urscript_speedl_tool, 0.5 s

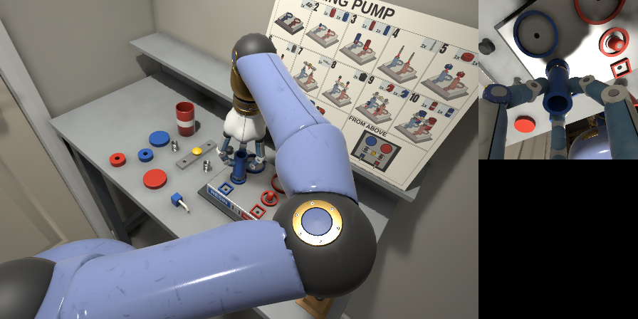R 43 470 443, 0 100 0, -14 0 -99, 25, tips 0 -20 146, 17 10 146, -18 11 145. Base. Camera 589, 6 73 68, 100 -8 0

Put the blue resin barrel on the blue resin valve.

speedl(in_tool([0.002, -0.001, 0.006, 0.02, -0.01, 0.00]), a=5)
rq_move(237)
set_thumb([0.000, 0.000, 0.000])
set_index([0.000, 0.000, 0.000])
set_middle([0.000, 0.000, 0.000])
set_base([0.000, 0.000, 0.000])
